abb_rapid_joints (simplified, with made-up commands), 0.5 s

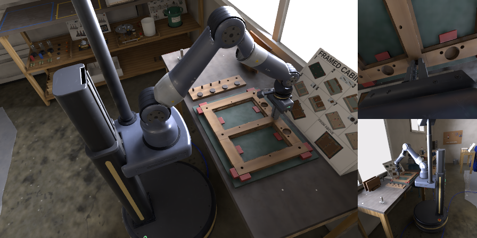R joints 9 51 78 0 51 -8, 560 -75 43, 0 0 -100, 1 100 0, 8. Torso joints 489. Base. Camera 5 -637 846, 14 66 -74, 94 -32 -10
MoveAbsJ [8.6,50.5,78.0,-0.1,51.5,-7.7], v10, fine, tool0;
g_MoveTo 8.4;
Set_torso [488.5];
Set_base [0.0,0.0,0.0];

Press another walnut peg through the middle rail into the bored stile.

MoveAbsJ [8.6,50.6,78.5,0.0,50.9,-7.7], v20, fine, tool0;
g_MoveTo 0.4;
Set_torso [487.6];
Set_base [0.0,-0.1,0.0];
